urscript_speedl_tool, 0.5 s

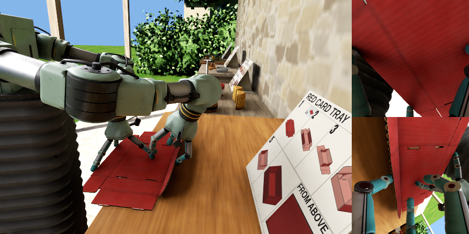R -21 336 689, -39 87 31, -69 -49 53, 69, tips 0 -46 147, 35 20 147, -35 21 147. L -183 418 779, 5 100 -1, 99 -5 -13, 142, tips 0 109 127, 96 -55 129, -96 -57 127. Base. Camera 1187, 0 31 95, 100 -1 0

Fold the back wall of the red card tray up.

speedl(in_tool([0.046, 0.056, 0.061, 0.00, 0.00, 0.00]), a=5) # right
rq_move(167) # right
set_thumb([0.000, 0.006, -0.002]) # right
set_index([0.000, 0.000, 0.000]) # right
set_middle([0.000, 0.000, 0.000]) # right
speedl(in_tool([0.000, 0.000, 0.000, 0.00, 0.00, 0.00]), a=5) # left
rq_move(0) # left
set_thumb([0.000, 0.000, 0.000]) # left
set_index([0.000, 0.000, 0.000]) # left
set_middle([0.003, 0.005, 0.003]) # left
set_base([0.000, 0.000, 0.000])
